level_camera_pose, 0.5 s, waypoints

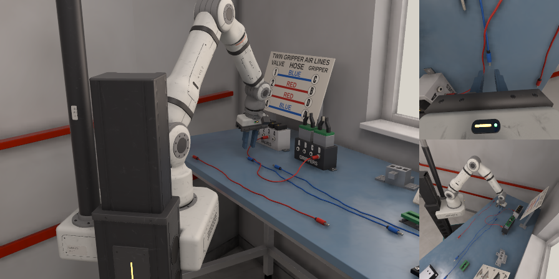R 136 480 1577, -11 97 22, -89 0 -45, 24. Base. Camera 539, -1 28 96, 100 2 0
R534620644489597522411500455024 B500500500

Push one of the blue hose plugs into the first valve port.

R530631645488597522411500454024
